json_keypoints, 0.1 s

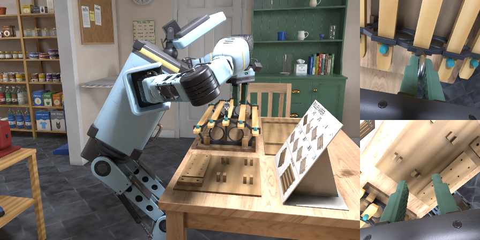R 400 -298 1034, 0 0 -100, -72 -69 0, 36. L 502 550 960, 0 1 -100, -98 20 0, 8. Base. Camera 198 -1473 1250, -2 97 -23, 100 1 -2
{"right": {"points": [399.7, -298.1, 1153.9, 420.0, -279.1, 1033.9, 379.9, -317.6, 1033.9]}, "left": {"points": [501.7, 549.6, 1080.1, 488.4, 552.9, 960.0, 515.4, 547.4, 960.1]}, "base": [0.0, 0.0, 0.000]}

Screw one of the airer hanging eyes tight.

{"right": {"points": [398.2, -237.9, 1151.9, 412.6, -213.9, 1032.0, 383.8, -261.4, 1031.8]}, "left": {"points": [501.9, 550.0, 1077.8, 492.2, 552.3, 957.8, 511.8, 548.3, 957.9]}, "base": [0.1, -0.1, 0.000]}
